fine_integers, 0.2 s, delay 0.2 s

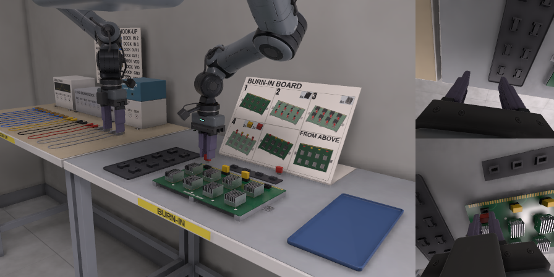R 378 88 64, 0 0 -100, 0 -100 0, 19. L 240 371 123, 0 0 -100, 0 -100 0, 60. Base. Camera -408 -631 403, 71 65 -26, 68 -74 1
37846,8783,6382,-31379,-2,46,1892,23970,37101,12307,31372,25,-28,6033,0,0,0

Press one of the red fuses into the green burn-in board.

37975,8788,6031,-31374,-16,48,0,23968,37113,12310,31381,28,-29,6033,-1,2,0
